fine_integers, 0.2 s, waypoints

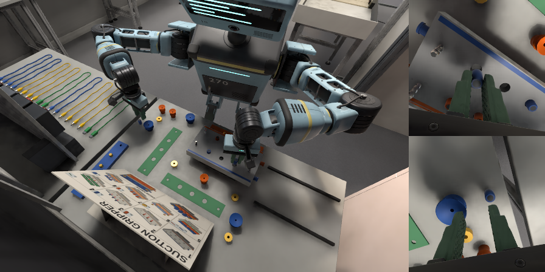R 376 -343 78, 0 0 -100, -33 -94 0, 30. L 488 117 119, 0 0 -100, 17 -98 0, 14. Base. Camera 841 85 729, -56 -15 -82, -30 95 3
37631,-34313,7790,30958,-5224,76,3045,48841,11701,11935,-31296,-2738,-35,1440,0,0,0

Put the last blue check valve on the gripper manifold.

37303,-35960,7419,30904,-5230,83,3045,48867,11751,11893,-31287,-2742,-23,742,0,5,2
